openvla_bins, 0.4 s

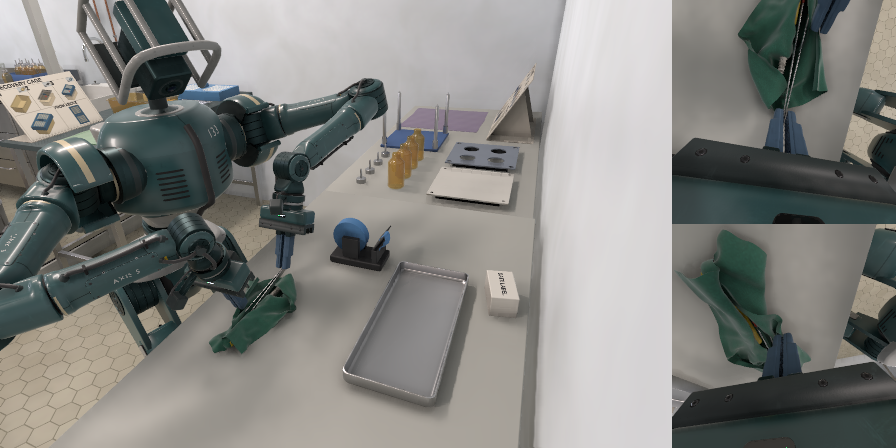R -190 152 851, 20 63 75, -91 -15 38, 2. L -115 84 946, -10 98 16, -91 -16 38, 4. Base. Camera 1440, -5 -88 -48

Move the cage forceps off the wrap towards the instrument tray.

128 128 128 128 128 128 7 131 126 133 130 129 126 4 128 128 128
